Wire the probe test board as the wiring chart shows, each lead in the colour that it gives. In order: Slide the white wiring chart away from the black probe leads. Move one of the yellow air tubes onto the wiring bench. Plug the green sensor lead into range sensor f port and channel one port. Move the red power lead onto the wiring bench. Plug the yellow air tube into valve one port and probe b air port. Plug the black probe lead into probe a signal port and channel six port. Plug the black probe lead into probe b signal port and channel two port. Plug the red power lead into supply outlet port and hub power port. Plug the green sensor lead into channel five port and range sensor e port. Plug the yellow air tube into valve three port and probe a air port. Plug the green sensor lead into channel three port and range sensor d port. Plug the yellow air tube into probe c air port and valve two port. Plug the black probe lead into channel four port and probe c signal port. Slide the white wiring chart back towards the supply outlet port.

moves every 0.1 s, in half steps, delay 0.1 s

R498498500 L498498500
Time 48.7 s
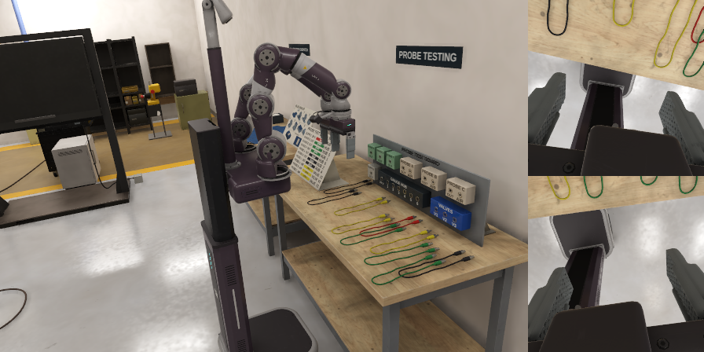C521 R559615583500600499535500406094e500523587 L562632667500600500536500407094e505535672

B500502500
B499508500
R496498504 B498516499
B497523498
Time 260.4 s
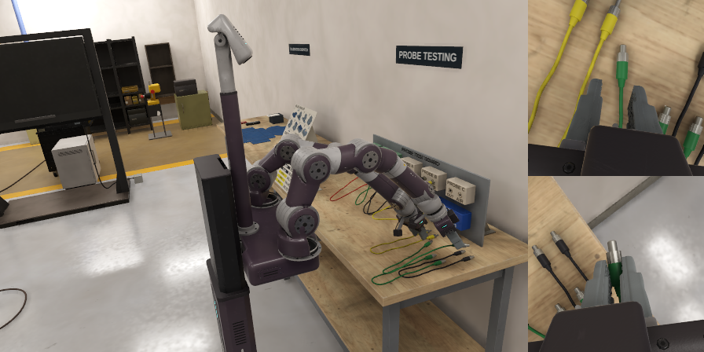C521 R645686529554584492484501401013e562594517 L634704579545584529553501415028e551613575

L535534512500486498500
L525530511500492498500
L512526509
L504518506
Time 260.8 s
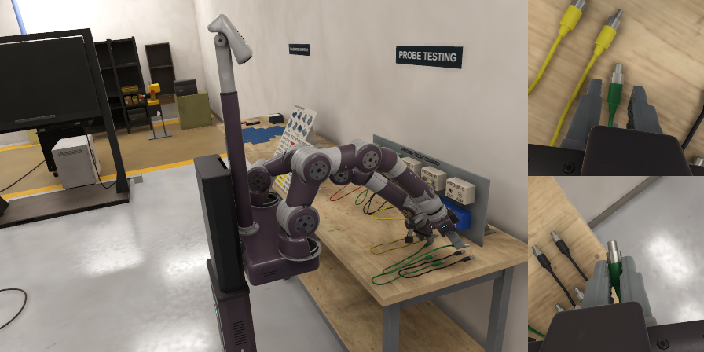C521 R645686529554584492484501401013e562594517 L640712582542584533561501421028e556627574

L500512502
L498506500
L498504500
L498504500
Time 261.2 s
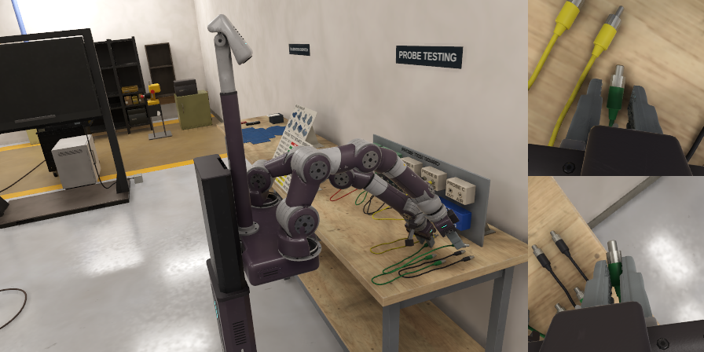C521 R645686529554584492484501401013e562594517 L641714582543584533561500420028e557630575

L498504502
hold
hold
L496498500500500500472
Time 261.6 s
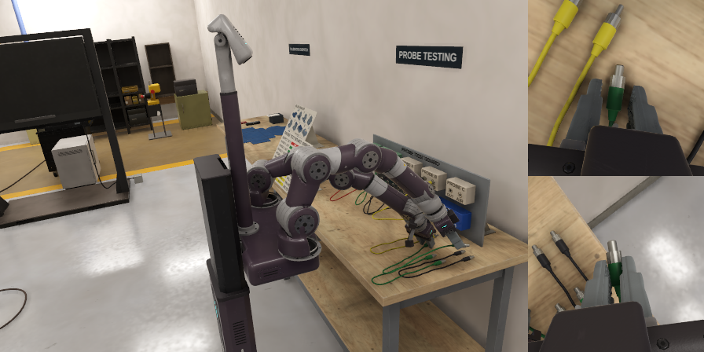C521 R645686529554584492484501401013e562594517 L641715582543584533560500420028e557631575

hold
hold
L498498502
L498484502
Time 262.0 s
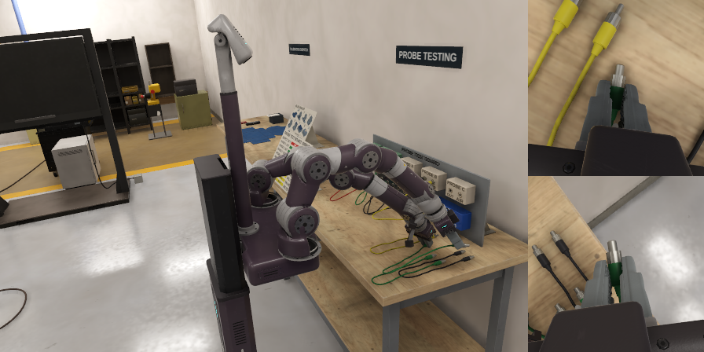C521 R645686529554584492484501401013e562594517 L641715582543584533560500420013e557631575

L498462502
R502486502500496500500 L498436500
R508464506500490500500 L496416500500504500500
R516440509500482500500 L498404500500510500500
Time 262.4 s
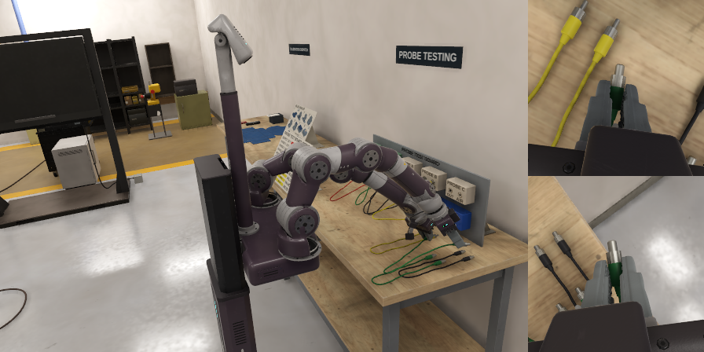C521 R646684530554584493486501401013e562594517 L641705582544584533560500420013e556625575

R527420513498474500500 L498396500500516500500
R529410521498472500500 L496390506500518502500
R523406531500472500500 L497390516500518502500
R514406539500474500500 L495394524500516500500
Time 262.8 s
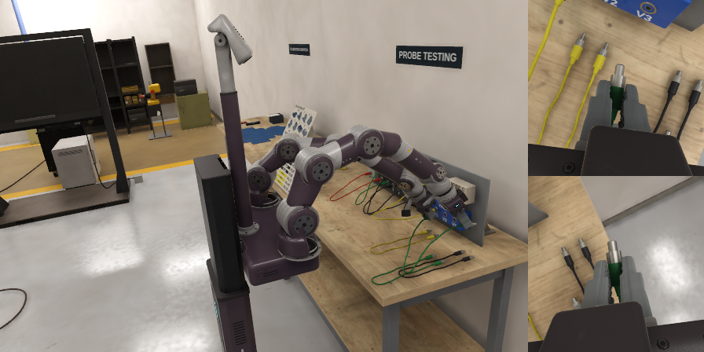C521 R652667533554584502505500400013e563583516 L641683583548584527550500413013e552606577

R506406550500476500500 L495394532500514500500
R501412556500478500500 L494396538500514502500
R499418556500480500500 L494396542500514502500
R498432548500484500500 L494400540500512500500
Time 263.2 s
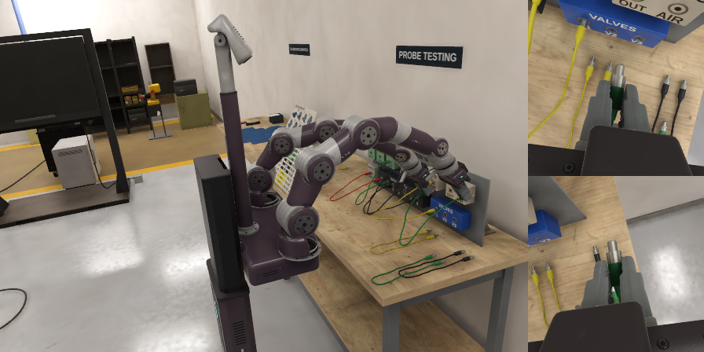C521 R653647544553584512522500402013e561576517 L640660590550584522539500408013e546590583

R498448536500488500500 L494400538500512500500
R497470520500492500500 L493416532500512500500
R498486508 L495438522500508500500
L499460512500504500500
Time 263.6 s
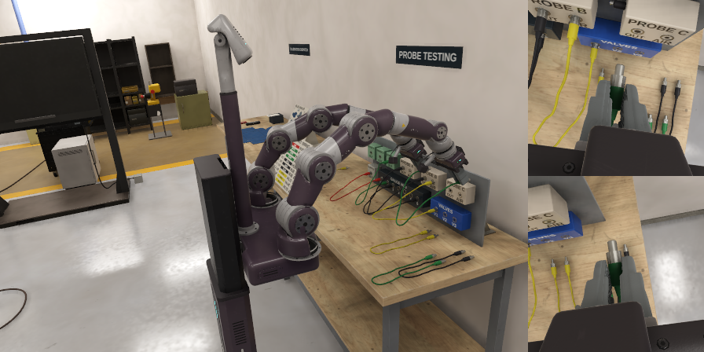C521 R653638551552584516530499405013e560575518 L639641598552584517531500405013e541581589

L498484506
L498498502
hold
hold
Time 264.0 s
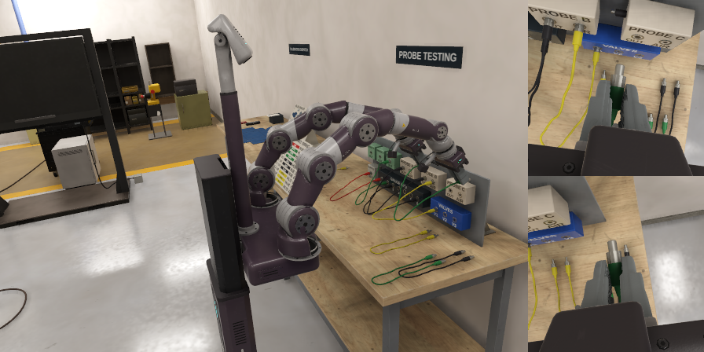C521 R654638551552584516530500405013e560575518 L639638599552584516530500405013e540579590

hold
hold
B500502500
B502510500
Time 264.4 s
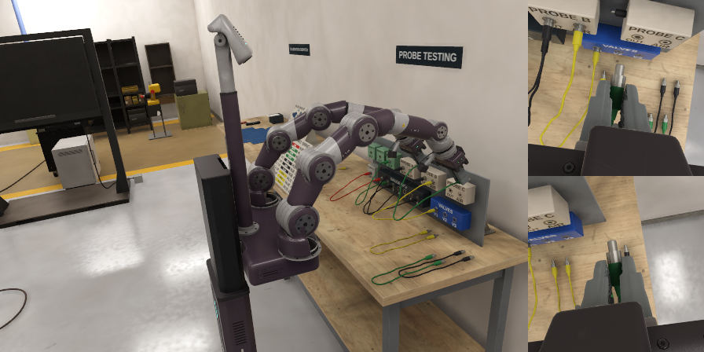C521 R654638551552584516530500405013e560575518 L639638599552584516530500405013e540579590

B504521500
B506533500
B507543501
B508551501
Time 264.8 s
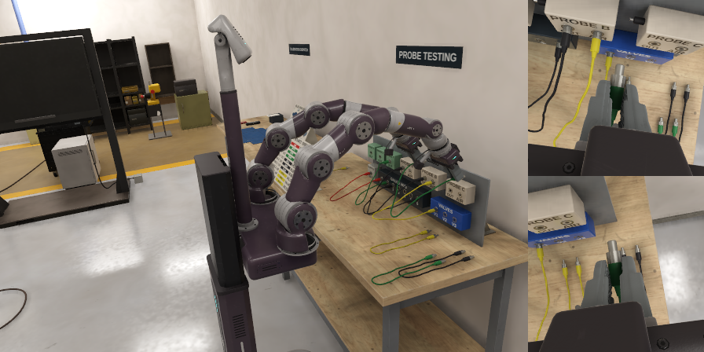C521 R652638561552584516530500405013e559575527 L638638609552584517530500405013e539579599

L496496502500502500500 B509557501
L496496496 B511561501
B511562501
B510563501
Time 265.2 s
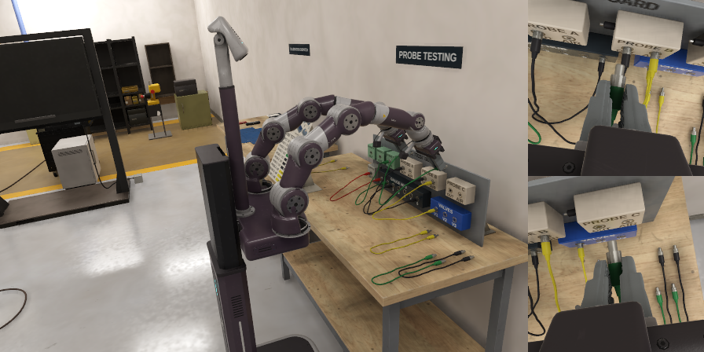C521 R649637588552584516530499405013e556575552 L634638636552584516530500404013e536579624

B510561501
B510556501
B508550501
B507541500
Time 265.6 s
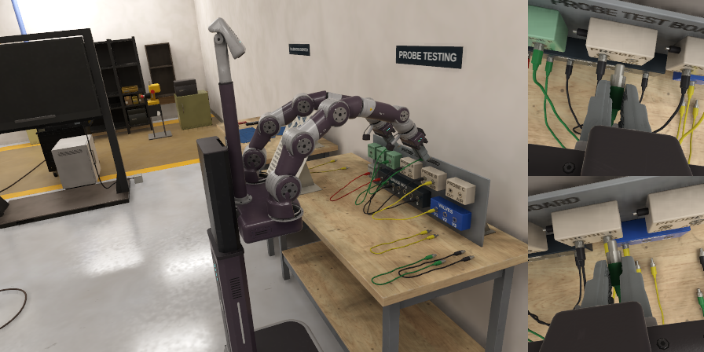C521 R645637616552584516530499405013e552575579 L631638664552584516530500405013e532579651

B505532500
B503521500
B502509500
R498498492
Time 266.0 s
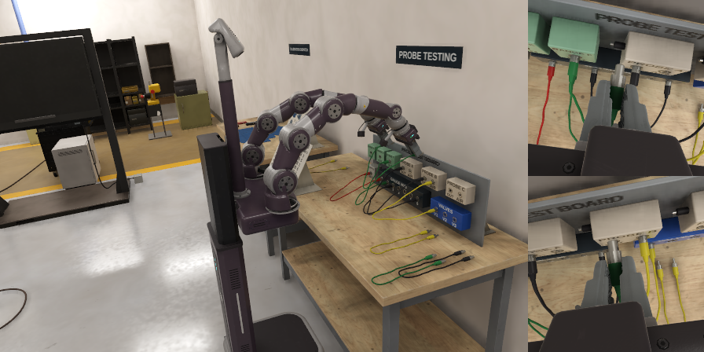C521 R643637628552584516530499405013e550575594 L629638676552584516530500405013e530579665

hold
hold
hold
hold
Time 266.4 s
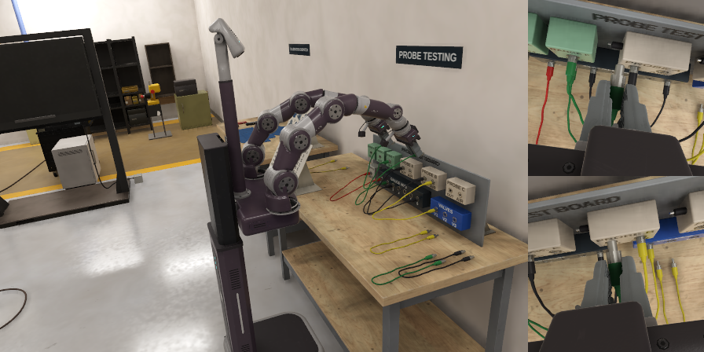C521 R644638627552584516530500405013e550575594 L629638675552584517530500405013e530579666

hold
hold
hold
R493510516 L491502522
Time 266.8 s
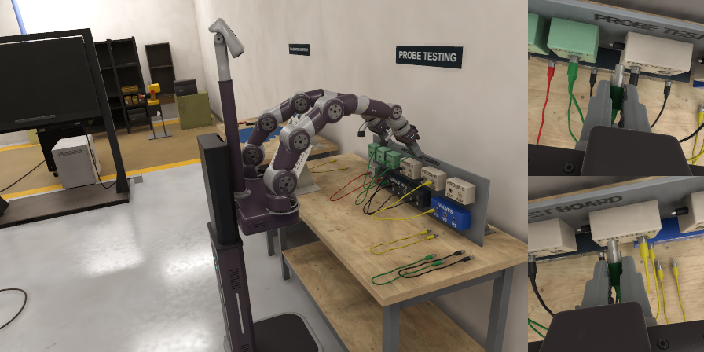C521 R644638627552584516530500405013e550575594 L629638675552584516530500405013e530579666

R485524537 L484506549
R480540555 L477512573
R475550567 L473514589
R475560569 L472516597
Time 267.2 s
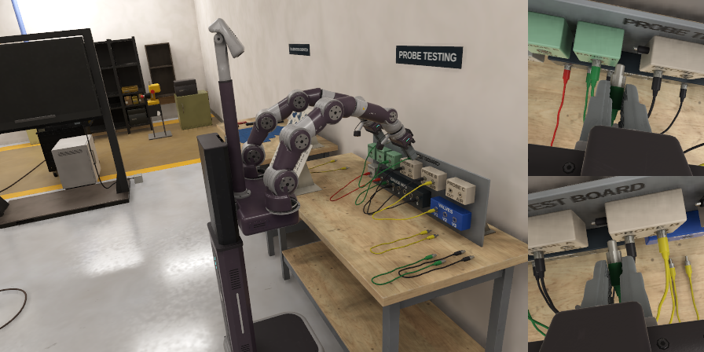C521 R641645636552584516530499405013e551577598 L626640687552584516530500405013e528578670

R476566561502500500500 L470516595
R482576547 L469518589
R487586531 L473520581
R493586516 L480528549
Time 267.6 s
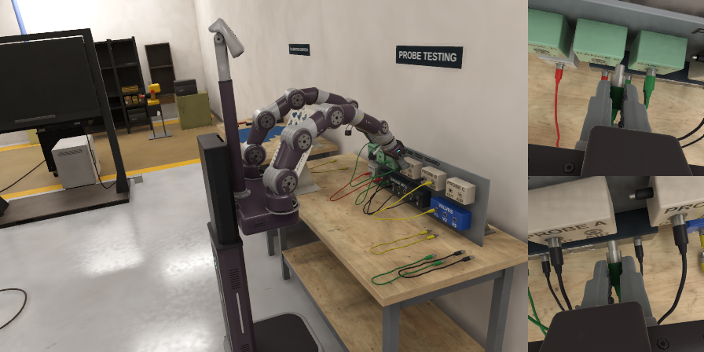C521 R637661649552584516530500405013e552583606 L620644708552584516530500404013e525577679

R496582504 L487532515
R498564498 L494520498
R498542496
R498520498
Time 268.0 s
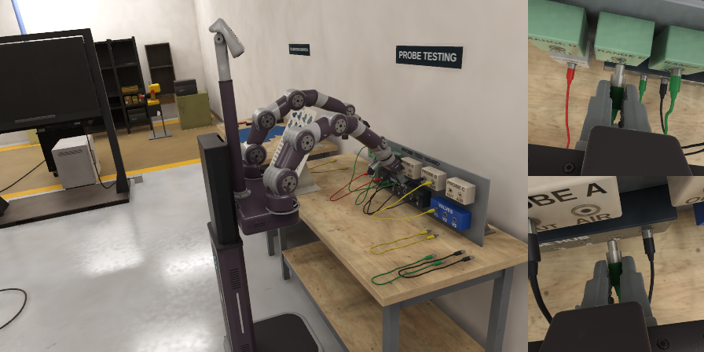C521 R636677650551584517530500405013e556592609 L618650712552584516530500405013e525578683

hold
hold
hold
R500520498500502498500 L502520498
R502544500 L504544498
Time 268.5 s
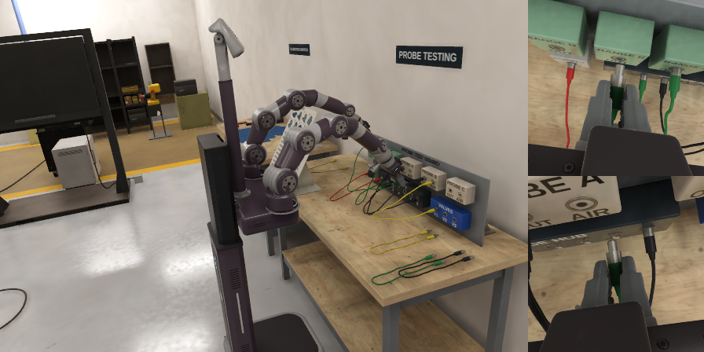C521 R636679650552584517530500405013e556594610 L618650712552584516530500405013e525578683

R506562502 L508562500
R508568502 L510568500
R508554502 L512552500
R510532502 L512530502
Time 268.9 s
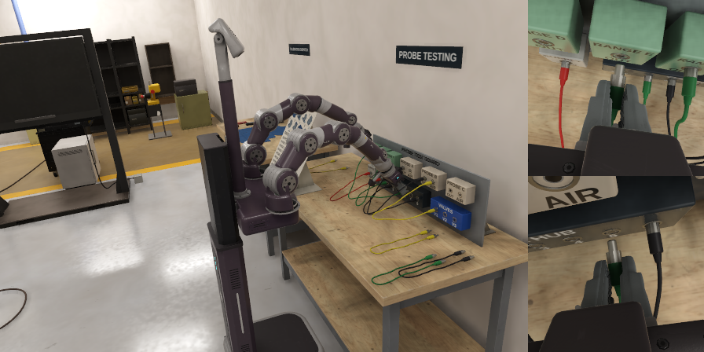C521 R638692651552584516530500404013e560603612 L620663712552584516530500405013e530585684

R512512504 L512512504500502500500
R514500503 L514502503
R514498503 L516496503
R514498503 L516498501
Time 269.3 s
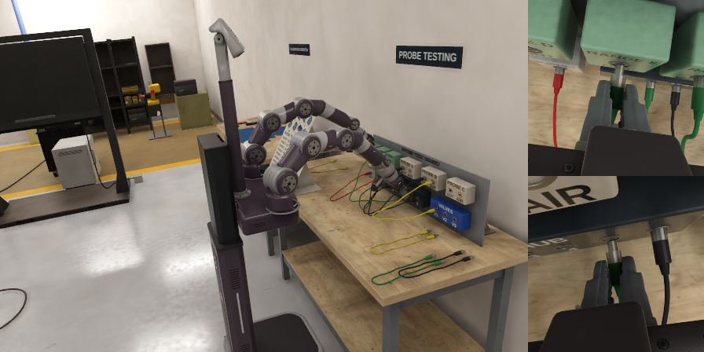C521 R641696652552584516530500404013e562608613 L623667713551584516529500404013e533589685

L512498502
R508498502
hold
hold
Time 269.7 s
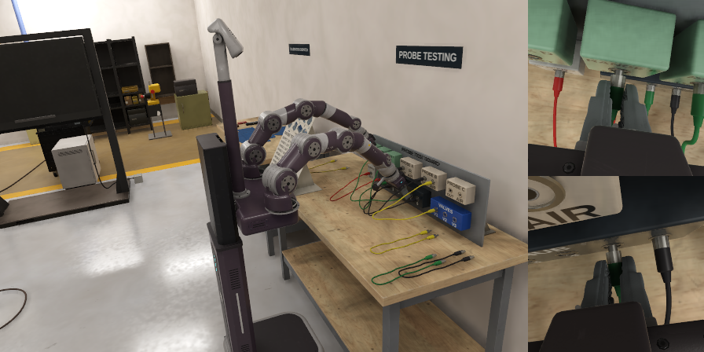C521 R642696653552584516530500405013e563610613 L624667714551585516529500404013e535591685

R512498502 L514496501
R520498505 L522496505
R526498507 L528496507
R532498509 L530496507
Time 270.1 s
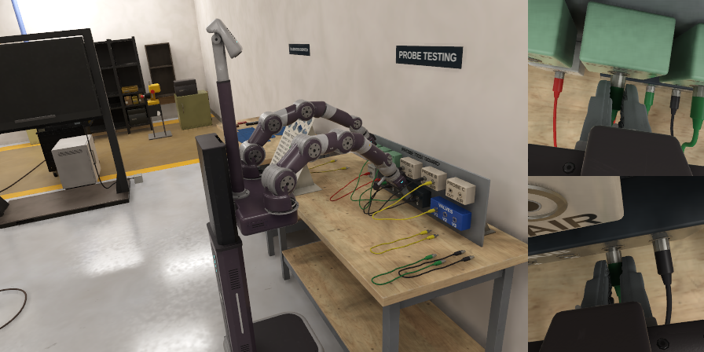C521 R643696653551584516529500404013e564611614 L626667714550585515529500404013e536592686

L526496505
L524496505
R516498503 L516496503
R506498500 L506498500
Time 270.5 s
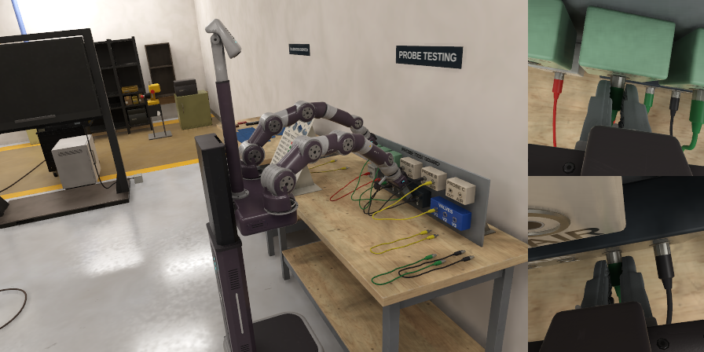C521 R644696653550585515530500404013e565613614 L626667714549586515530500404013e537594686

R500498498 L500498498
R496498498 L498498496
L498498496500500498500
R498498496
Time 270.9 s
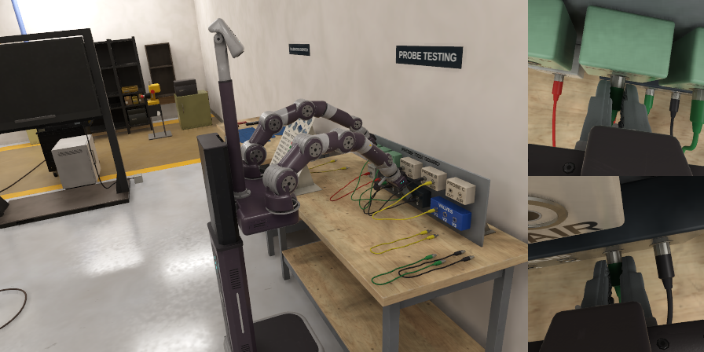C521 R644696653552584516530500404013e564610614 L626667714551584516530500404013e535591685

hold
hold
R496498498500502500515 L498498496500500498515
hold
